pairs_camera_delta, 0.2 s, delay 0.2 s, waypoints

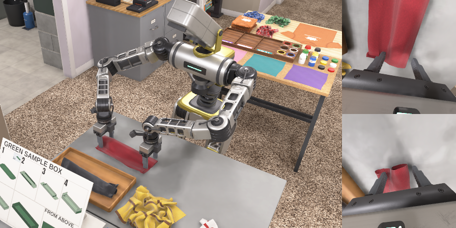R -310 127 1684, -4 80 60, 52 -49 70, 69. L -92 211 1588, -5 80 59, 51 -49 70, 70. Base. Camera 1952, 5 -80 -59

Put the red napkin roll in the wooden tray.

R: position x=+0 y=+3 z=+2 rotation rx=+0.0 ry=-0.2 rz=-0.3 | L: position x=+0 y=+3 z=+2 rotation rx=+0.0 ry=-0.1 rz=+0.0 | base forward=+0 left=+0 turn_left=+0.0
